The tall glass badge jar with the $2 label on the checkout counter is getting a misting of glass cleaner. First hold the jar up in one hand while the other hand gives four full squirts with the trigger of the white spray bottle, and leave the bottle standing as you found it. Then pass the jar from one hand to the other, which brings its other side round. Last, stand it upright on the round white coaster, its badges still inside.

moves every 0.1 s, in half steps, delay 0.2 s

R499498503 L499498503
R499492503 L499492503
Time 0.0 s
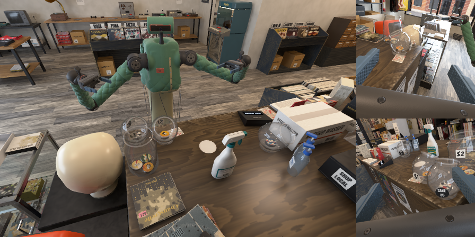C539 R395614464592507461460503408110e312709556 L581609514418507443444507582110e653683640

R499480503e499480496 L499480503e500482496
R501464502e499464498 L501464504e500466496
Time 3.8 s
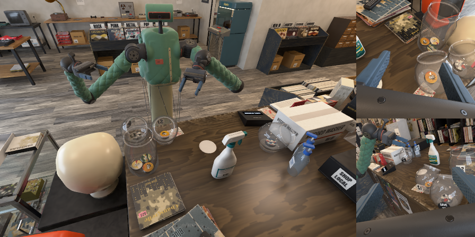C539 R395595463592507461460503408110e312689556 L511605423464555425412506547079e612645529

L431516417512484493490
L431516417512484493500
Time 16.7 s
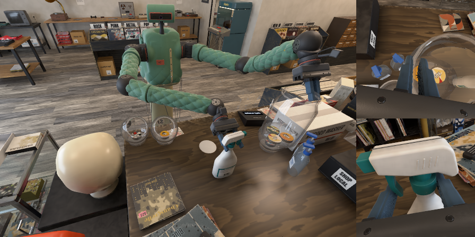C539 R559629357525531408403500474056e429607462 L629582376510575434401505490010e615601524

R495492504497500499490
hold
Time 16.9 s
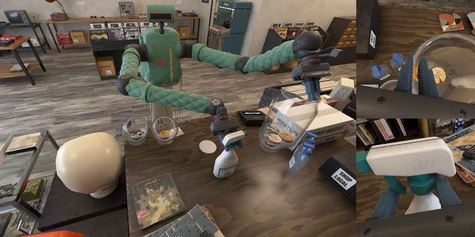C539 R560629357525531408403500474052e429607462 L629581376510575434401505490010e615601524

hold
R497492503500500500500
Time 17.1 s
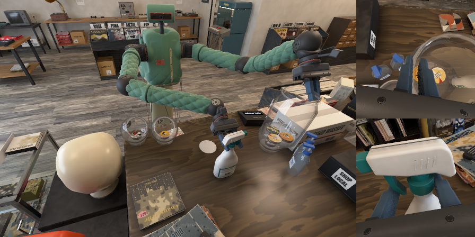C539 R559629357525531408403500474051e429607462 L629582376510575434401505490010e615601524

R498492505500500500514
R502492506500500500511
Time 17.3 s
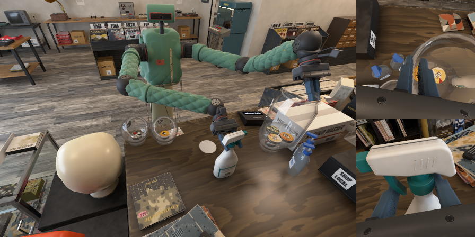C539 R559629357525531408403500474051e429607462 L629582376510575434401505490010e615601524

R504494505500500500520
L495492504
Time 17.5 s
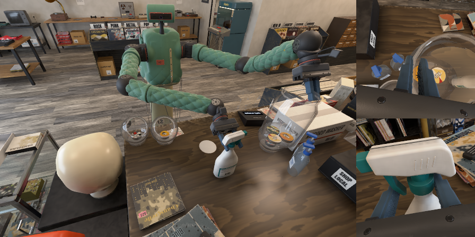C539 R560628358525531408403500474066e429607462 L629581376510575434401505490010e615601524

R499500503
hold
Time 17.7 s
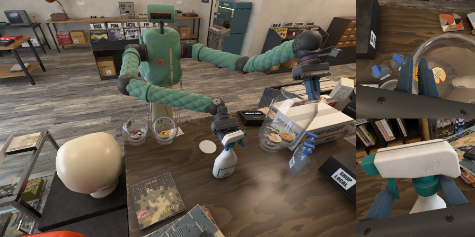C539 R560628358525531408403500474072e430607462 L629581376510575434401505490010e615601524

R496498501500500500482
R492498501
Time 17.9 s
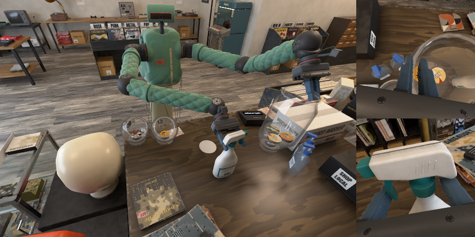C539 R561628358525531408403500474072e430607462 L629581376510575434401505490010e615601524

R487498500500500500480
hold
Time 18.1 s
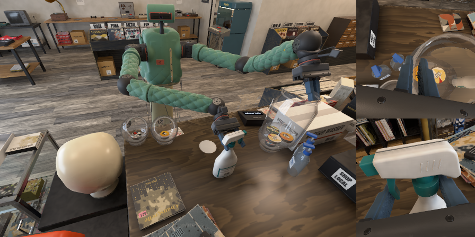C539 R560628358525531408403500474057e430607462 L629582376510575434401505490010e615601524

hold
R496496501
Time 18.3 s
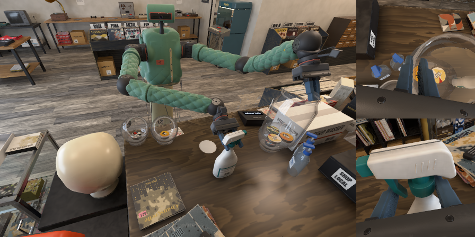C539 R559628358525531408403500474052e429607462 L629581376510575434401505490010e615601524

R496496501500500500510
R501496502
R503496503500500500514
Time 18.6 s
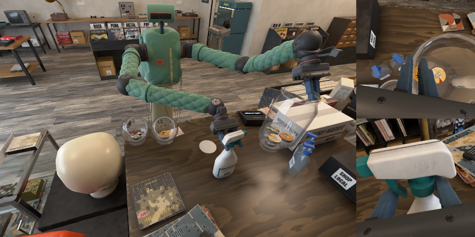C539 R560628358525531408403500474052e429607462 L629581376510575434401505490010e615601524

hold
R498494505499500498482
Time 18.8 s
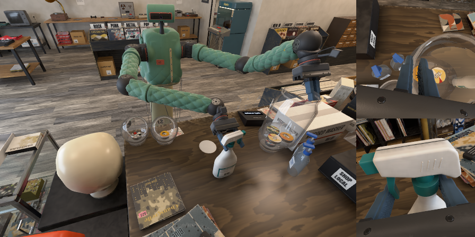C539 R560628357525531408403500474071e430607462 L629582376510575434401505490010e615601524

R493494503
R490496502
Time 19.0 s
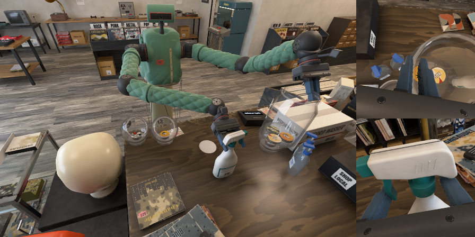C539 R560628358525531408403500474072e430607462 L629582376510575434401505490010e615601524

R492496501500500500500
hold
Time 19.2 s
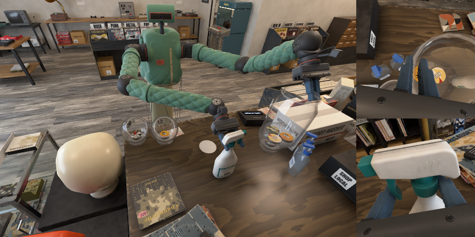C539 R560628358525531408404500474057e429607462 L629581376510575434401505490010e615601524

R494496502500500500496
R494496502500500500490
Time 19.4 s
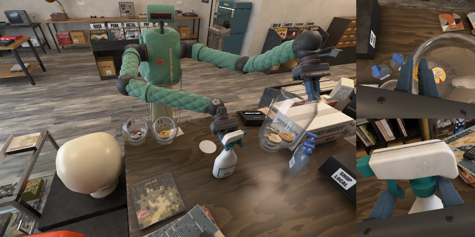C539 R560628358525531408404500474057e429607462 L629581376510575434401505490010e615601524

hold
R497496503500500500490
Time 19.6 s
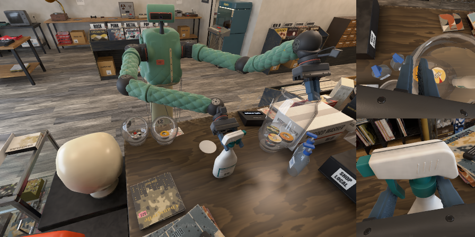C539 R559628357525531408404500474052e429607462 L629582376510575434401505490010e615601524

hold
R497496503499500498510
R501496502
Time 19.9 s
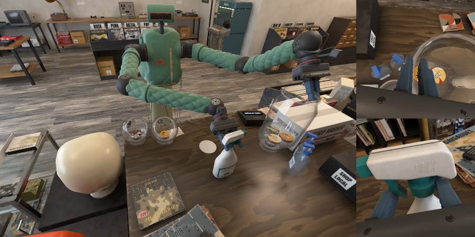C539 R559628358525531408404499474052e429607462 L629581376510575434401505490010e615601524

R504496505500500500518
R504496505
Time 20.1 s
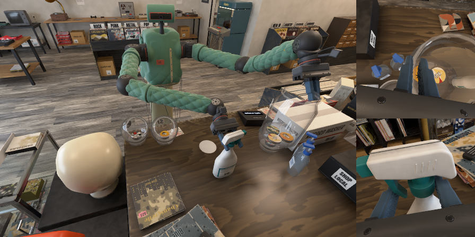C539 R560628357525531408404500474063e429607462 L629581376510575434401505490010e615601524

R499496503500500500483
R492496501
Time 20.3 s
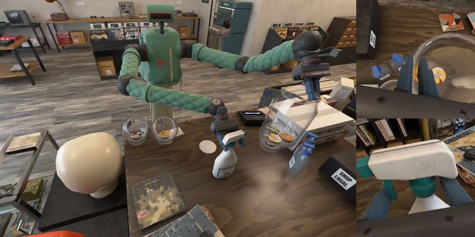C539 R561628358525531408404499474071e430607462 L629582376510575434401505490010e615601524

R487496500
hold
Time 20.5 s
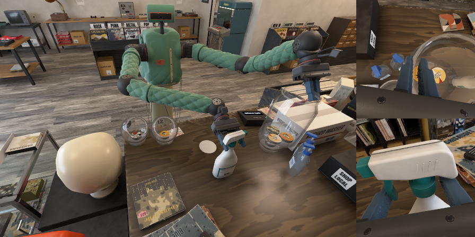C539 R560628358525531408404499474065e430607462 L629582376510575434401505490010e615601524

R494496502501500497490
R496496501499500498490
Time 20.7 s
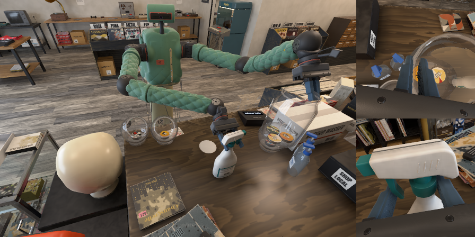C539 R559628357525531408404499474057e429607462 L629581376510575434401505490010e615601524

R497494503499500498490
hold
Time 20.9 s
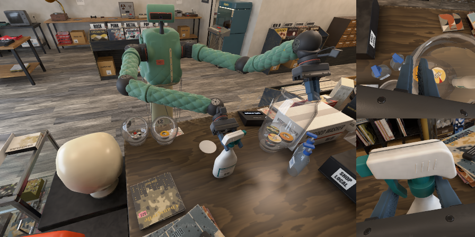C539 R559628357525531408404500474052e429608462 L629581376510575434401505490010e615601524

hold
hold
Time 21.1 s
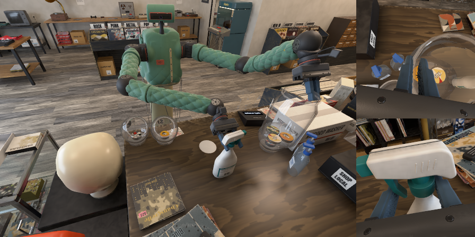C539 R559628357525531408404499474052e429608462 L629582376510575434401505490010e615601524

hold
hold
R497492503
R495492504
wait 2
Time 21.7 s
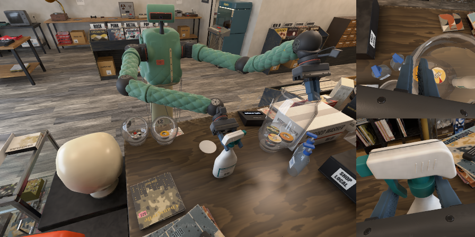C539 R559628357525531408404500474052e429608462 L629582376510575434401505490010e615601524

hold
R502492506500500500515
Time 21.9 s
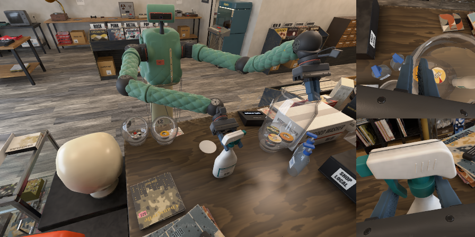C539 R559628357525531408404500474052e428608462 L629582376510575434401505490010e615601524

R505492507
R504494505
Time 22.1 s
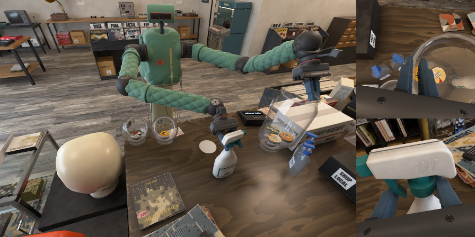C539 R559628357525531408404500474052e429608462 L629582376510575434401505490010e615601524

R497502503500500500506
R496506501
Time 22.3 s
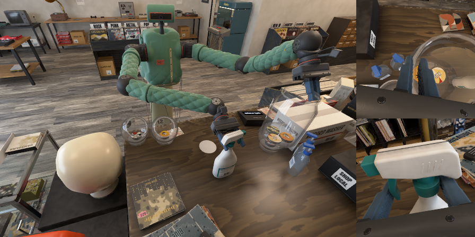C539 R560628358525531408404500474067e430607462 L629581376510575434401505490010e615601524

R496508501500500500531
hold
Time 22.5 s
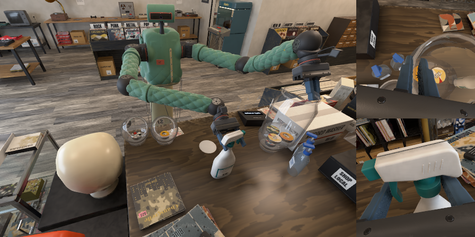C539 R560628358525531408404500474073e429608462 L629581376510575434401505490010e615601524

hold
R497496503
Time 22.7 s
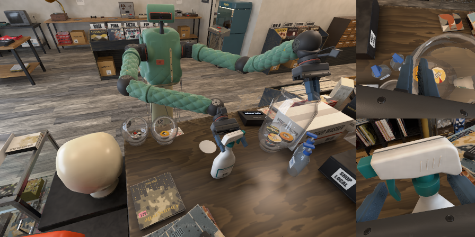C539 R560629358525531408404500474104e430609462 L629581376510575434401505490010e615601524

R496494508
R490488525e509498501
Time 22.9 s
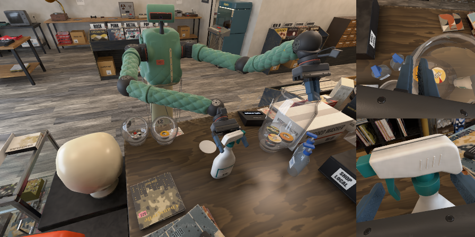C539 R560630358525531408404500474104e430609462 L629582376510575434401505490010e615601524

R485480546e495494498
R478474566
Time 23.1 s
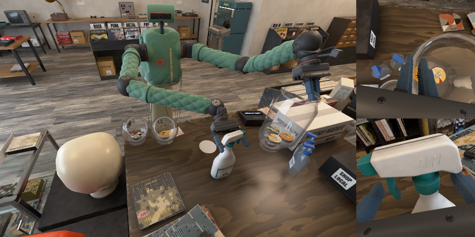C539 R560629360525531408404500474104e428608462 L629582376510575434401505490010e615601524

R475468577502500499497
R480450578504494500507
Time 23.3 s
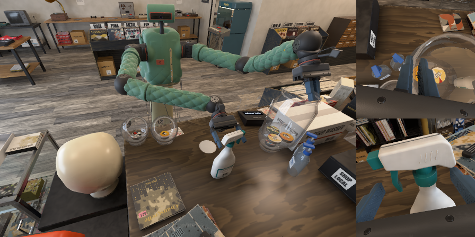C539 R558627366525530408404500474104e424606461 L629582376510575434401505490010e615601524

R489434573507488502490 L493492505
R496412559510480503491e479456501 L483492506499508503500
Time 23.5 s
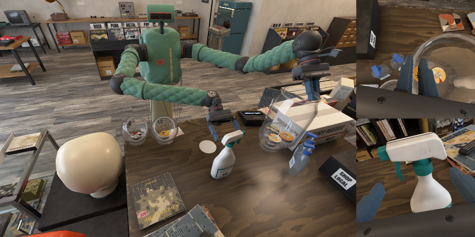C539 R556623374527532409404500472101e419604461 L629581376510575434401505490010e615601524

R503398548511474502484e480448503 L468492512499516503500
R503388542512472504500e481446505 L452490516499524503500
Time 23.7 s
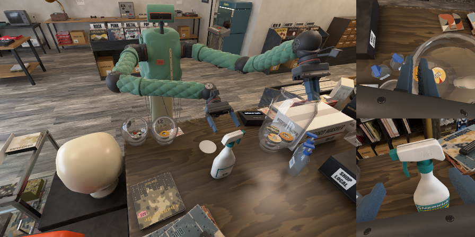C539 R556615380532535412406500466093e414599461 L628581376509575434400505492010e615602524

R503388544514470503491e491446505 L441488518498532501500
R503386542514470503500e492450507 L432490519500536500500
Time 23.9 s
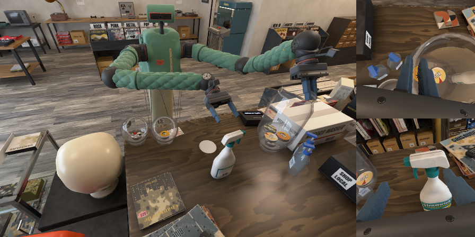C539 R556604384540539417410501457085e411592462 L624581378503575434400505500010e616603525

R503390544513470506490e497450510 L431490521501538502500
R503392548514466508500 L429488520499538503500
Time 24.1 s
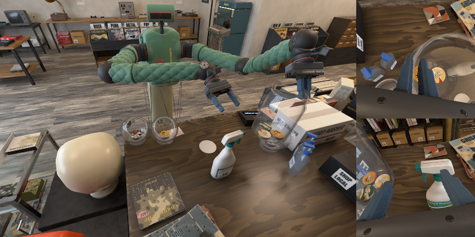C539 R557593389548543423415502448076e408586463 L618581379495575434401505513010e616605525

R502404551514464508492 L431490521499536503500
R500414551514464508500 L431490521498538501500
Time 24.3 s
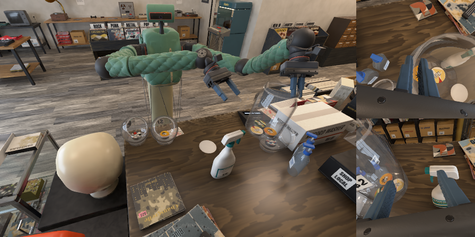C539 R557582393555548431421502438066e406579464 L610580381486575436404505527010e616606525

R499428554514464510494 L429488522498538501500
R497442555513464512500 L429492522501538502500
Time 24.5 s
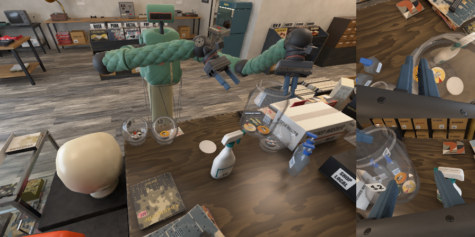C539 R558573399562553441430503429058e405576465 L604580383478575438408505540010e615607524

R497454555511464513495 L429490522501538502500
R497468555511464513500 L430490524501538502500
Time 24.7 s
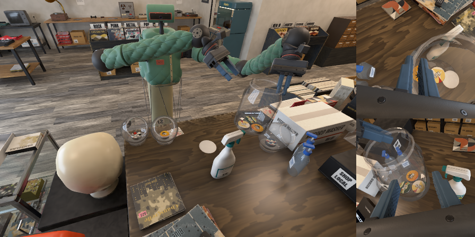C539 R558567404566558452439503421052e405573465 L597580385470575441415506552010e614608524

R494478553511464513495 L430490524498538501500
R493490556509464514500 L430490524501538502500
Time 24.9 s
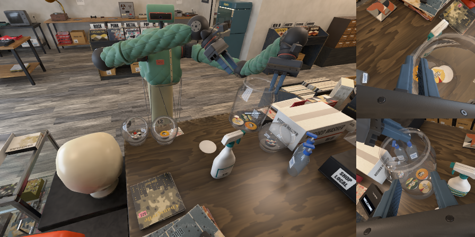C539 R558564409569563463450504414047e406572466 L590579387462575446422506563010e613608522

R493496556507464514496 L431490526501538502500
R492500552506466515500 L431488526501538502500
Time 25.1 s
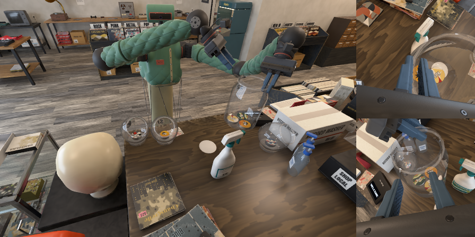C539 R557563415569567474461505408042e407573465 L583579389455575452432506573010e611609521

R491500546505470513500 L433490525498538501500
R494500534503478509500 L438490523501534502500
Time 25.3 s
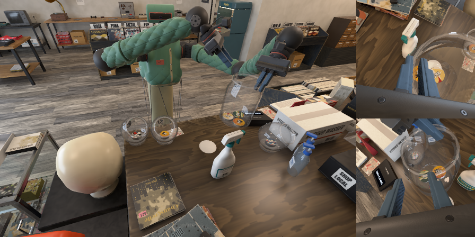C539 R557563420568571484473505404038e408574465 L577579392449575459443506582010e609609520

R495500526503484507500 L444492521501530502500
L458490518501524502500e457490469
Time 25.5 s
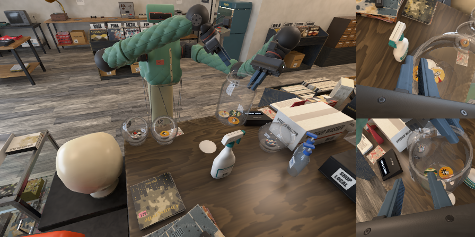C539 R556564424567574491481505402038e410574465 L570579394444575465454506588010e606608518

R496496506501498502503 L471492513501516502500
L482492509501508502500
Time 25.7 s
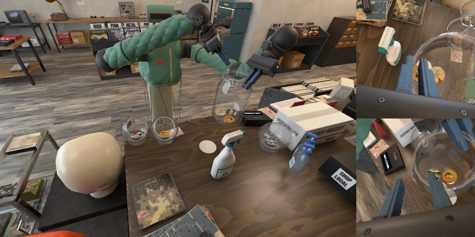C539 R556564425565575494484506401038e410574465 L566578395441575470462506592010e604609516

hold
R497496503499500498496 L500492504502500499500
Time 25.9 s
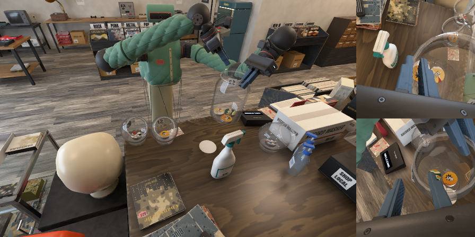C539 R556564425565576494484506401040e410574465 L564578396440575472465507593010e603609516

L499494503504500500500
L497494503504500500500
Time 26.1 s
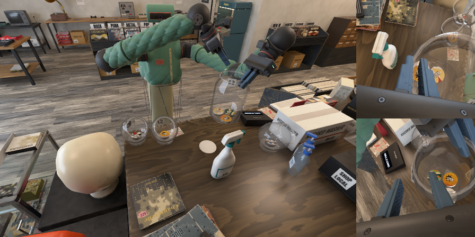C539 R556564425566575494484506401041e410574465 L564578396440575472465507594010e603609516

R497496503500500500505
R497496503500500500514 L497492503
